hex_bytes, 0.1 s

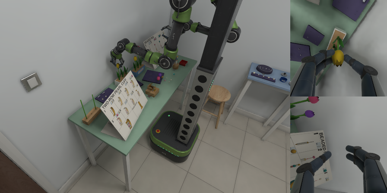R 184 599 1486, -84 18 52, -15 -98 9, 36, tips 0 -27 145, 12 26 147, -12 26 147. L -204 771 1198, 1 97 22, -99 -3 16, 21, tips 0 20 145, 12 -18 146, -12 -19 146. Base. Camera 983, 2 68 73, 100 -3 0

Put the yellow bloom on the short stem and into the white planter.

800800800800800800B7580080080080080080080080080080780281D800800800F40800800800800800800800800800800800800
